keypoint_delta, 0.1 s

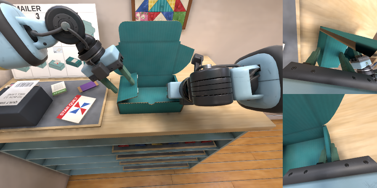R 134 303 310, -3 73 69, 100 -1 5, 9. L -64 253 288, 49 87 2, 87 -49 4, 61. Base. Head -3 46. Camera 1182, 0 72 70, 100 0 0

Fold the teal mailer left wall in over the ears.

R500502500510499501492499500 L512500500481517500483501500 B500500500
